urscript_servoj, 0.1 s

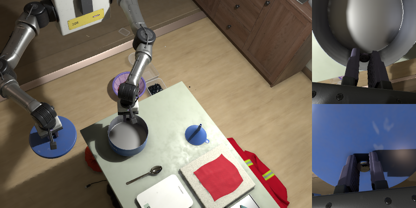R joints 90 49 -78 69 -94 101 -161, 619 -423 957, 0 0 -100, 0 -100 0, 20. L joints 85 -6 -80 44 74 -83 24, 675 -79 881, 18 -9 -98, -44 -90 0, 17. Torso joints 283. Base. Camera 1282 -455 2227, -39 34 -86, 53 84 9
servoj([1.5757, 0.8598, -1.3643, 1.2021, -1.6443, 1.7707, -2.8065]) # right
rq_move(201) # right
servoj([1.4839, -0.1080, -1.3937, 0.7690, 1.2946, -1.4487, 0.4151]) # left
rq_move(209) # left
set_torso([0.283])
set_base([0.000, 0.000, 0.0000])

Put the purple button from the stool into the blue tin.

rq_move(255) # right
servoj([1.4772, -0.1134, -1.3951, 0.7576, 1.2906, -1.4409, 0.4099]) # left
rq_move(222) # left
